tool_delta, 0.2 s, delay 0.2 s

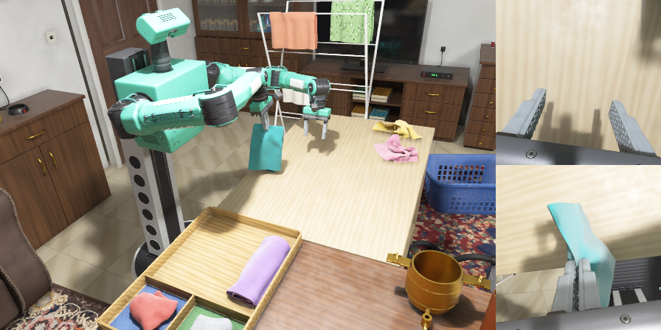R 29 662 1430, 15 99 4, -46 10 -88, 3. L 242 768 1539, -9 98 -15, -88 -1 47, 70. Base. Camera 1668, -3 51 86, 100 7 0

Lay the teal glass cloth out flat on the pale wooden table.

R499498498500512500497 L500500500 B500500500
